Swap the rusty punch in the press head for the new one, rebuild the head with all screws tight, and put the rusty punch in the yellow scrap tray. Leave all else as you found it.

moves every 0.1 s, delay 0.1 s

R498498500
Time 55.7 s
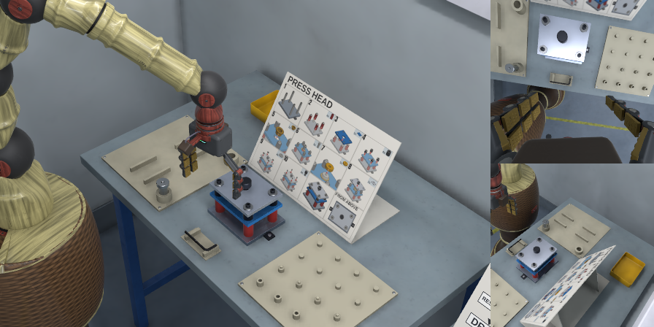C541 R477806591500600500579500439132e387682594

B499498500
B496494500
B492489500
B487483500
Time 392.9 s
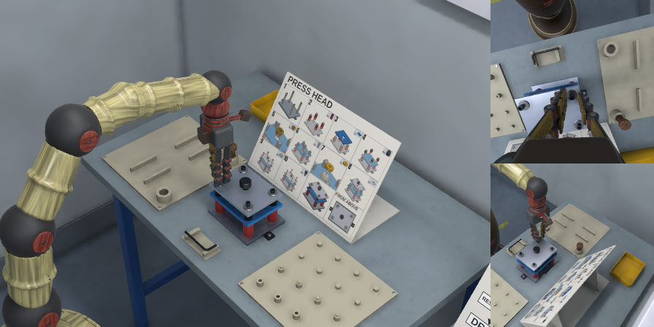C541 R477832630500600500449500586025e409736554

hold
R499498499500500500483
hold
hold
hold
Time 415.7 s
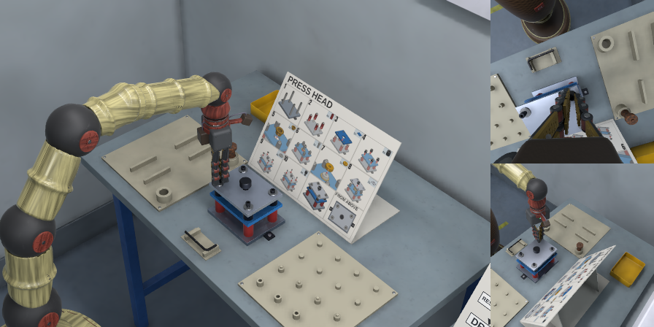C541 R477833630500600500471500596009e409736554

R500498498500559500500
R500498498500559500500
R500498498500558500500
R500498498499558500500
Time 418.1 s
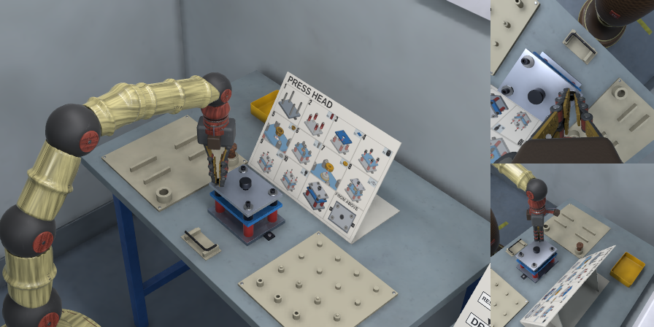C541 R477833630500600500402500522009e409736554

R499498498500514500500
hold
hold
hold
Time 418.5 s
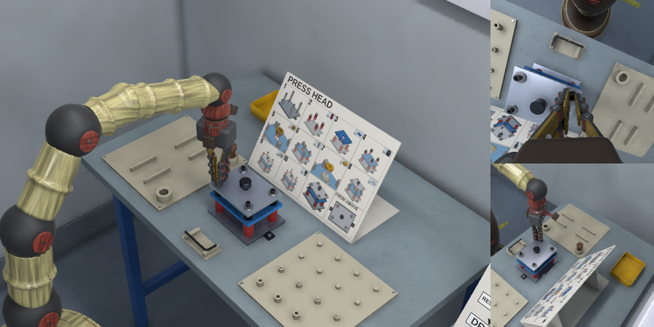C541 R477833630500600500409500543013e409736554

R500499499
hold
hold
hold
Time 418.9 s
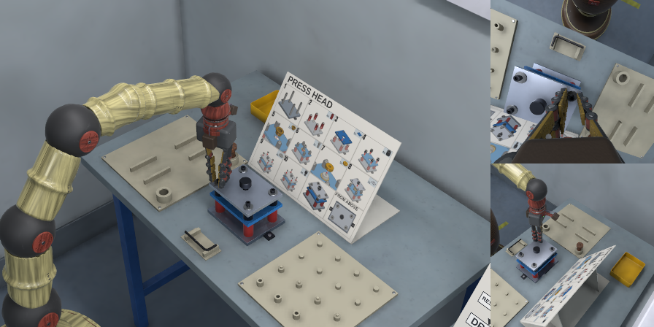C541 R477833630500600500409500542021e409736554

hold
R500498499500476500500
R500498499500452500500
R500499498500443500500
R499499498500442500500
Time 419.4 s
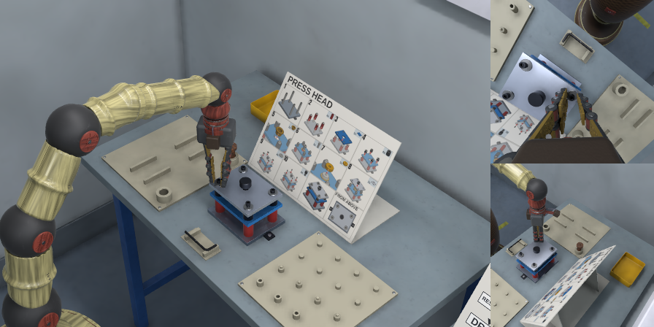C541 R477833630500600500400500508021e409736554

R499498498500442500500
R500498498500442500500
R501498499500442500500
R501499499500442501500
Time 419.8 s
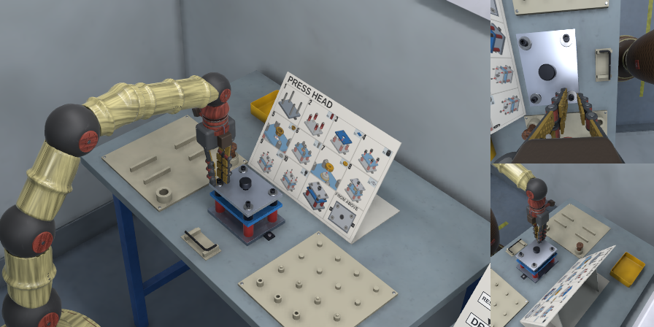C541 R477833629500600500429500429021e409736554

R500499499500441501500
R500499498500442500500
R500498498501442500500
R500498499500442500500
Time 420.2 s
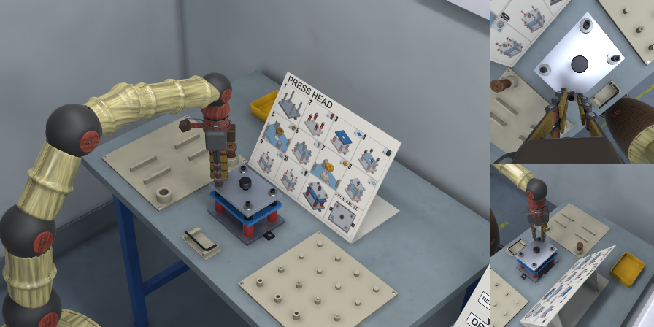C541 R477833629500600500509500400021e409736554

R500498499500442500500
R500499500500442500500
R500498499500442500500
R500498499500442500500
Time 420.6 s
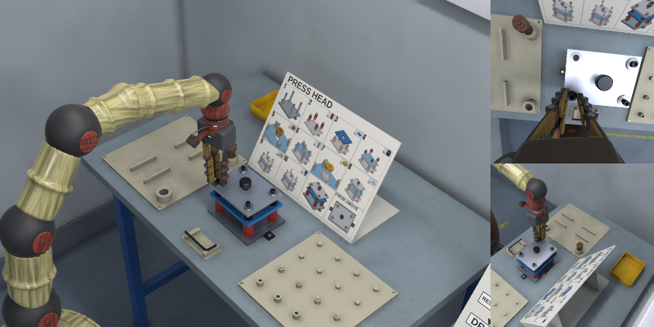C541 R477833629500600500582500443021e409736554

R500498499500442500500
R500499499500442500500
R500499500500442500500
R499499500500442500500
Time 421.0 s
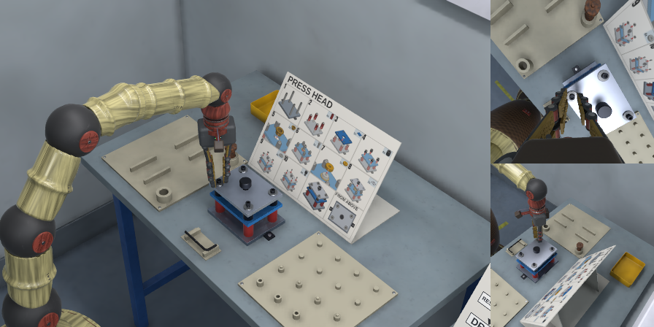C541 R477833629500600500596500526021e409736554

R499498499500442500500
R499498498500442500500
R500498499500442500500
R500499499500442500487
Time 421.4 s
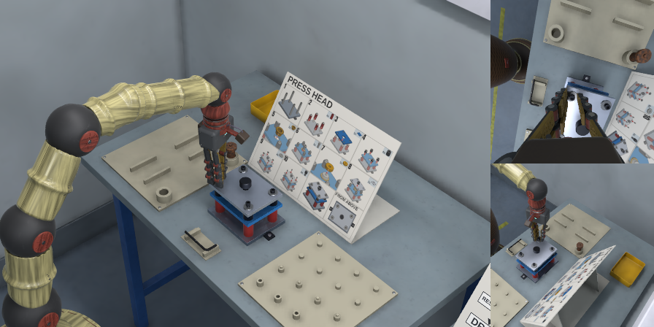C541 R477833630500600500542500591021e409736554

R499499499500442500500
R499499498500446500500
R499498499500466500500
R500498499500487500500
